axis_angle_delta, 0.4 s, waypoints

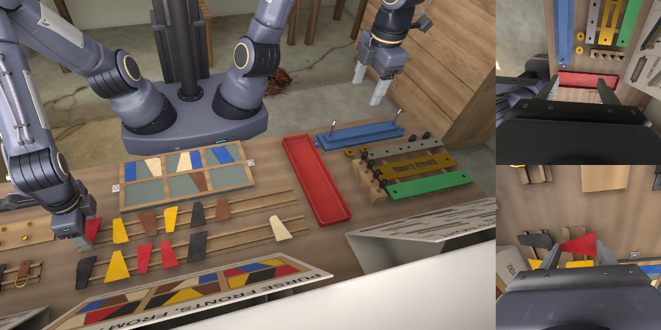R 435 -300 26, 0 0 -100, -100 0 0, 68. L 339 390 232, 0 0 -100, 100 0 0, 75. Camera 847 -46 674, -61 18 -77, 26 97 2

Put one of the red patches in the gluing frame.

right position: -2.4 3.4 1.8; gripper: 6.5
